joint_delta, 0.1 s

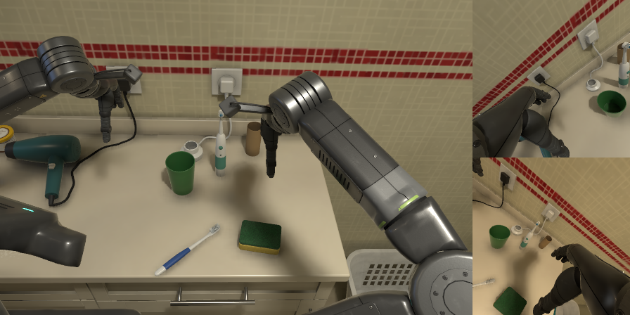R joints 3 120 30 110 107 -69 35, 442 -341 251, 0 2 -100, 100 -1 0, 96, tips 15 -12 123, 21 104 124, 4 106 125, -13 106 122, -28 104 102. L joints 115 12 -72 82 -111 100 -115, 547 -6 240, 0 0 -100, -100 0 0, 96, tips 15 12 123, 21 -106 124, 4 -106 125, -13 -107 122, -28 -104 102. Torso joints 205. Camera -95 -243 759, 71 -4 -70, -2 -100 4

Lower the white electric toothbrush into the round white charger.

R487475483511475546563496t500510503i500496502m500497501r500494500l500495503 L500500500499500500500500
